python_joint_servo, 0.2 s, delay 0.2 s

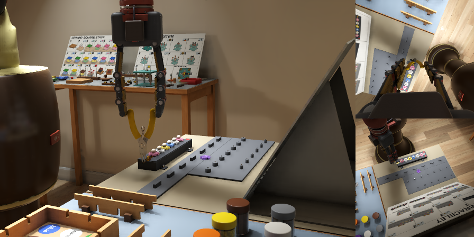R joints 30 11 36 95 0 38 58, 488 -261 143, 0 0 -100, -100 -3 0, 58. Torso joints 255. Camera 636 -1063 287, -9 97 -21, 100 9 -2
arm.servo_j([0.522, 0.199, 0.637, 1.649, 0.008, 0.655, 1.011])
arm.gripper.move(0.058)
torso.move(0.255)

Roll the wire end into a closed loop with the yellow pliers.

arm.servo_j([0.525, 0.200, 0.637, 1.649, 0.008, 0.655, 0.969])
